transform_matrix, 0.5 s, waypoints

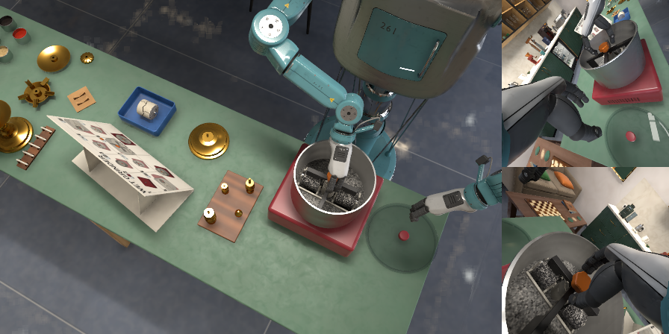R 478 -2 251, 1 -1 -100, 97 24 0, 57, tips 15 11 124, 21 82 126, 4 83 126. L 474 258 283, 0 0 -100, -60 80 0, 56, tips 15 -11 124, 21 -82 125, 4 -82 125. Base. Camera 987 14 1360, -35 -20 -92, -47 88 -2
right matrix: -0.244 0.970 0.005 0.478 0.970 0.244 -0.011 -0.002 -0.012 0.003 -1.000 0.251; gripper: 0.057; thumb: 0.015 0.011 0.124; index: 0.021 0.082 0.126; middle: 0.004 0.083 0.126
left matrix: -0.798 -0.603 0.004 0.474 -0.603 0.798 0.001 0.258 -0.004 -0.002 -1.000 0.283; gripper: 0.056; thumb: 0.015 -0.011 0.124; index: 0.021 -0.082 0.125; middle: 0.004 -0.082 0.125
base: 0.000 0.000 0.000

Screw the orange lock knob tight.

right matrix: -0.838 0.546 0.002 0.476 0.546 0.838 -0.007 -0.002 -0.005 -0.005 -1.000 0.251
left matrix: -0.798 -0.603 0.004 0.474 -0.603 0.798 0.002 0.257 -0.005 -0.001 -1.000 0.284; gripper: 0.055; thumb: 0.015 -0.012 0.124
